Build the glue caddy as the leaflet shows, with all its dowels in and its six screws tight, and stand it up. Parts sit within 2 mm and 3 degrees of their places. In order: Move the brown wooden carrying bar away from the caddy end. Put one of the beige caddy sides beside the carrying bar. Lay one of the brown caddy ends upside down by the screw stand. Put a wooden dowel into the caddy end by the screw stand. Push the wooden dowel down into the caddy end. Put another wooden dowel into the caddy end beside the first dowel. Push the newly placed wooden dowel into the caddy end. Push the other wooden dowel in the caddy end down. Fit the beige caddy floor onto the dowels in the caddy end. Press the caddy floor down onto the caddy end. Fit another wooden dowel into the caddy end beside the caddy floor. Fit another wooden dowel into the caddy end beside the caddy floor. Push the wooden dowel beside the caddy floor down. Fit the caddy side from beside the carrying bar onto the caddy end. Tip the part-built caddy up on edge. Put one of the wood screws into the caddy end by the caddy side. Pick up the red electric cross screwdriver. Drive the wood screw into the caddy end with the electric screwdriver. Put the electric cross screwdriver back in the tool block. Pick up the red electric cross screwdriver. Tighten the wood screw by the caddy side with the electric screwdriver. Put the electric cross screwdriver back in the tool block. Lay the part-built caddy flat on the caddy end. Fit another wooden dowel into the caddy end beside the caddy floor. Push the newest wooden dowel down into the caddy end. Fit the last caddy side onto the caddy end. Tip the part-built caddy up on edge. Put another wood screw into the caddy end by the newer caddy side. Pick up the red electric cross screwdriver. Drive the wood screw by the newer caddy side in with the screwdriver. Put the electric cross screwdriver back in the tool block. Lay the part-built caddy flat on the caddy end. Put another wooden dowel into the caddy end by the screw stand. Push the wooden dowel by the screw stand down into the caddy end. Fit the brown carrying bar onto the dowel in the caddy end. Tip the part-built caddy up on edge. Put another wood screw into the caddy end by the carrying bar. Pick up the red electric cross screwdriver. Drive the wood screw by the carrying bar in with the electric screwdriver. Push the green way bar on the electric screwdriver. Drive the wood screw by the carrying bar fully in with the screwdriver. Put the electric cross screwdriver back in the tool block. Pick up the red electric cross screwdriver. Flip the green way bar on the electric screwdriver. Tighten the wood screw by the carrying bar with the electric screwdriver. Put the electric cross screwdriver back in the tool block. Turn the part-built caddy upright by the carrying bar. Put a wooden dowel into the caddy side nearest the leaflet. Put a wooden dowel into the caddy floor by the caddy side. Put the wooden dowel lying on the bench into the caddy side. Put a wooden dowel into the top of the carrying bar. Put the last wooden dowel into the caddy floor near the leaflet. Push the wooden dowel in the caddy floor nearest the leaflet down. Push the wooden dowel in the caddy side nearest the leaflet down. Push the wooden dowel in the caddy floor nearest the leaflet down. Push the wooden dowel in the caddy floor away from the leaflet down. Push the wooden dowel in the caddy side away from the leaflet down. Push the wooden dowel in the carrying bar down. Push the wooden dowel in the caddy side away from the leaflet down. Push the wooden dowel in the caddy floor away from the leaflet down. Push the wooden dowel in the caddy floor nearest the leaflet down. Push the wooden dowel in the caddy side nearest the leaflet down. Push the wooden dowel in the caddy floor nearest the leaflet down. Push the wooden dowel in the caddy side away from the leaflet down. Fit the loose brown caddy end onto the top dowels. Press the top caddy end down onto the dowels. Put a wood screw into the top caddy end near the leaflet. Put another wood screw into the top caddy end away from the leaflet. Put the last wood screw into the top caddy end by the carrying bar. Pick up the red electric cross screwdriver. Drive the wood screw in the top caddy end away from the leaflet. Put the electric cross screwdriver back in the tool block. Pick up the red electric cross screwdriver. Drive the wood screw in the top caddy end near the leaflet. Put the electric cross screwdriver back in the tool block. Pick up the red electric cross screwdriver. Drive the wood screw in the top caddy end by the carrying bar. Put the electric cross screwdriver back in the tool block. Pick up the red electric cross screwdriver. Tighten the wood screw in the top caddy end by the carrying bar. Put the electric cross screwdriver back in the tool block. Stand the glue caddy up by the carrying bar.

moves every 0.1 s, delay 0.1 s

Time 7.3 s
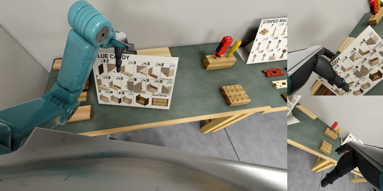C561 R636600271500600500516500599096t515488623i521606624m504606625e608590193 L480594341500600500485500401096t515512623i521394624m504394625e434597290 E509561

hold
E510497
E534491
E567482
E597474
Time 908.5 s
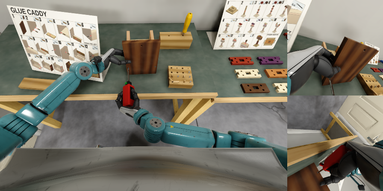C562 R482625318492510599408538488035t506523623i522571625m505575626e576602258 L480612357590542509510500401011t515462622i522436626m503435626e404591265 E500562

hold
hold
hold
hold
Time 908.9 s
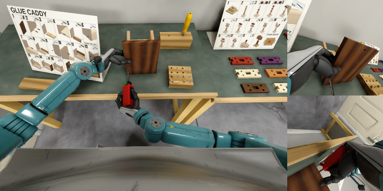C562 R482625318492510599408538488035t506523623i522571625m505575626e576602258 L480612357590542509510500401011t515462622i522436626m503435626e404591265 E500562

hold
hold
hold
hold
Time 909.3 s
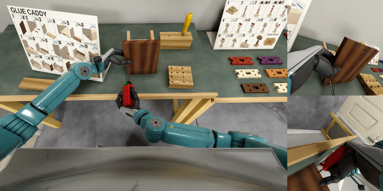C562 R482625318492510599408538488035t506523623i522571625m505576626e576602258 L480612357590542509510500401011t515462622i522436626m503435626e404591265 E500562

hold
hold
hold
hold
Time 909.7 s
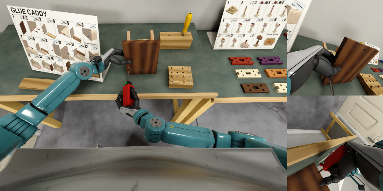C562 R482625318492510599408538488035t506523623i522571625m505576626e576602258 L480612357590542509510500401011t515462622i522436626m503435626e404591265 E500562

hold
hold
hold
hold
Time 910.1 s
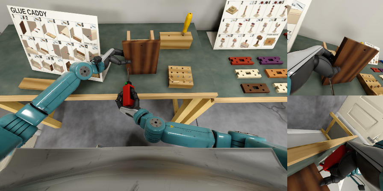C562 R482625318492510599408538488035t506523623i522570625m505576626e576602258 L480612357590542509510500401011t515462622i522436626m503435626e404591265 E500562

hold
hold
hold
hold
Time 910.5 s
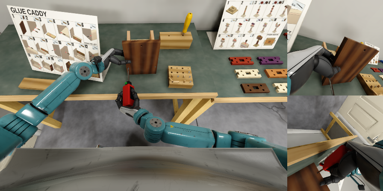C562 R482625318491510599408538488035t506523623i522571625m505576626e576602258 L480612357590542509510500401011t515461622i522436626m503435626e404591265 E500562

hold
hold
hold
hold
R499497509501503497500 L503505493
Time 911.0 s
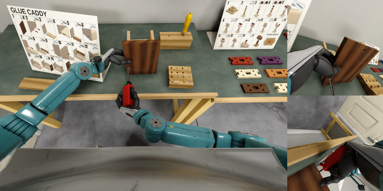C562 R482625318492510599408538488035t506523623i522571625m505576626e576602258 L480612357590542509510500401011t515461622i522436626m503435626e404591265 E500562

R497497508501504493500 L503505494
R498497507501503491500 L503504495
R500497506502501490500e493496513 L503504496
R501497505501501489500e494496513 L503503497
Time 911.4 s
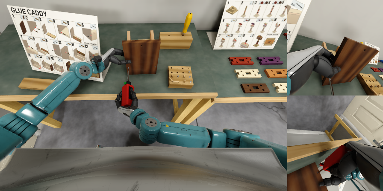C562 R481624318496509599414550491035t507523623i522571625m505576626e572602261 L480612357590542509510499400011t515462622i522436626m503435626e404591265 E500562

R501498504501501489500e493497511 L503502498
R501499504501501490500t510539485 L503502499
R501499503501500491500 L502502500
L502502500
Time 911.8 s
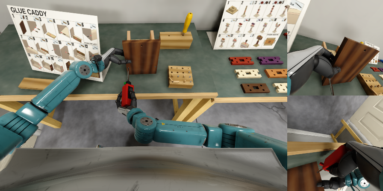C562 R481624318497509600422562492035t508523623i522571625m505575626e570601264 L481612357590542508509499400011t515463623i522437626m503436626e404591266 E500562

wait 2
R501499502
R501499501
Rt507539485 Li497533483m502518492
hold
R500500501
hold
Lt505468484i498526489m501514494
Lt501488496i499509497m500505498
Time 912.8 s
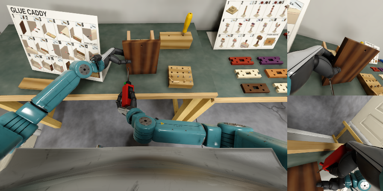C562 R481624318497509600424564492035t508523623i522571625m504575626e569601265 L480612358590542508509499400011t515463623i522438626m504437626e404590266 E500562

Rt506539485 Lt500501500i501500500m500499500
Lt501501500i503499500m500499500
Lt500501500i501499500m500498500
Lt500502500i501498500m500498500
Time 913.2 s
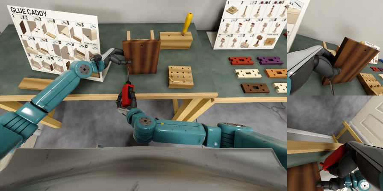C562 R481624318497509600424564492035t508523623i522571625m504575626e569601265 L481613357590542507509498400016t515466623i521435626m504434626e404590266 E500562

Lt500507500i501496499m500495499
Lt500509501i500495499m500494499
Lm500497499
Li499499500m500501500
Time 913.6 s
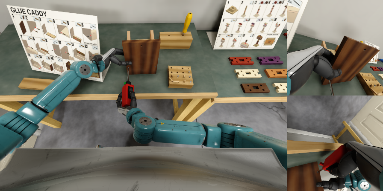C562 R481624318497509600423564492035t507523623i522571625m504575626e569601265 L481613357590542507508498400028t515473624i522431625m504429625e404590266 E500562

Rt506539485
hold
Li500501500
hold
hold
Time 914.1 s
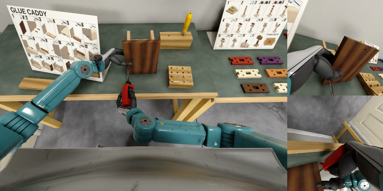C562 R481624318497509600423564492035t507523623i522571625m504575626e569601265 L481613357590542507508498400029t515475624i521431625m504431625e404590266 E500562

Rt505538485 L499500500501499499500
L498501500502497499500
L498501499502496498500
L498501499503495498500
L497501499504494498500
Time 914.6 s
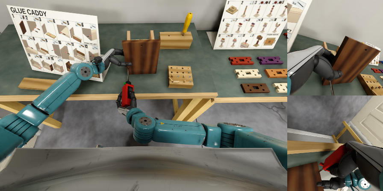C562 R481624318497509600423564492035t506523623i522571625m504575626e569601265 L480613357591541511512500401029t515475624i521431625m504431625e405592264 E500562

L497501500504494497500
L497501500503494497500
L497500500503494498500
L498500500503495498500
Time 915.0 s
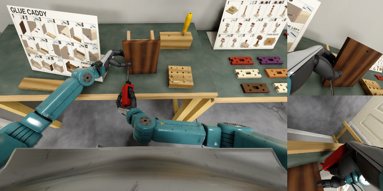C562 R481624318497509600423564492035t506523623i522571625m504575626e569601265 L479613358591536522522505403029t515475624i521431625m504431625e408597258 E500562

L498500500503496498500
L498501500502497499500
L500500500501498499500
L500500500
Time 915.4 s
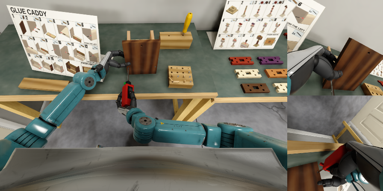C562 R481624318497509600423564492035t506523623i522571625m504575626e569601265 L478613358590533528527508404029t515475624i521431625m504431625e411599256 E500562

hold
hold
hold
Lt500496500i500505500m500505500
hold
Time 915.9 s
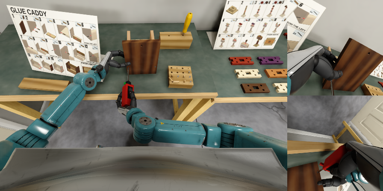C562 R481624318497509600423564492035t506523623i522571625m504575626e569601265 L478613358590533529528508404029t515475624i521431625m504431625e411599255 E500562

Lt500496500i500505500m500505500
Lt500496500i500505500m500505500
Li500505500m500505500
Lt500497500i500505500m500505500
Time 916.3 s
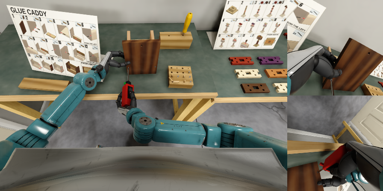C562 R481624318497509600423564492035t506523623i522571625m504575626e569601265 L478613358590533529528508404017t515470624i521438626m504438626e411599255 E500562

Lt501493498i499506498m501503499
Lt503474490i499517493m501508496
Rt505538486m501482494 Lt505460479i498527486m501514492
Lt506457475i498529484m500516491
Lt506457475i497531483m500517491
hold
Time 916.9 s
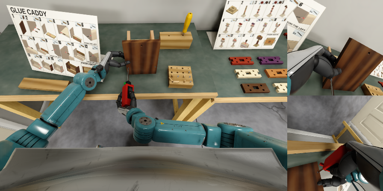C562 R481624318497509600423564492035t505523623i522571625m505576626e569601265 L478613358590533529528508404012t515467623i522440625m504440625e411599255 E500562

hold
L499502500
L499504500
L499505500
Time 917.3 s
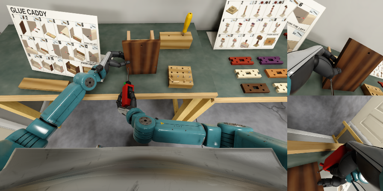C562 R481624318497510600423564492035t505523623i522571625m506576626e569601265 L478613358590532529527508404011t515467623i522440625m502440625e410598256 E500562

L499506500
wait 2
R500499502 L500505499
hold
R500499504 L500505498
